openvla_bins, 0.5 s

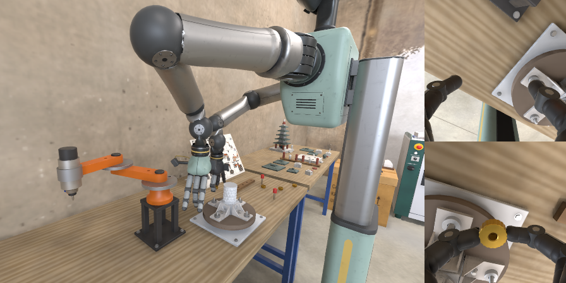R 16 224 958, -3 97 24, 27 -23 94, 22, tips 0 -23 129, 23 83 143, 0 17 131, -23 91 139. L -45 186 690, -4 98 19, 14 -19 97, 74, tips 0 47 145, 23 -101 131, 0 -45 146, -23 -101 131. Base. Camera 496, 4 -98 -19

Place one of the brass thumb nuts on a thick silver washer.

123 135 87 128 138 130 15 128 128 128 128 128 128 128 128 128 128 128 128 128 128 128 128 128 128 151 128 128 128 128 128 128 128 128 128 128 128 128 128 128 128
